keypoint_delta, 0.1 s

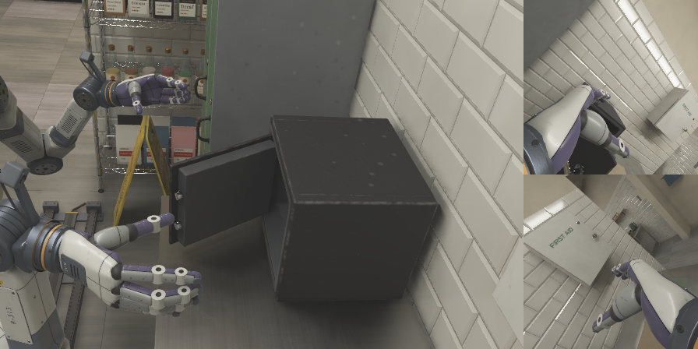R -54 472 484, 93 -1 38, 38 -3 -92, 96, tips 15 -12 123, 21 106 124, 4 106 125, -13 107 122, -28 104 102. L -165 601 1092, 55 -8 -83, -79 29 -55, 96, tips 15 12 123, 21 -106 124, 4 -106 125, -13 -107 122, -28 -104 102. Base. Camera 963, 6 58 81, 99 -11 0

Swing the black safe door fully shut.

R499500501 L501517507500535504499516493 B500500500
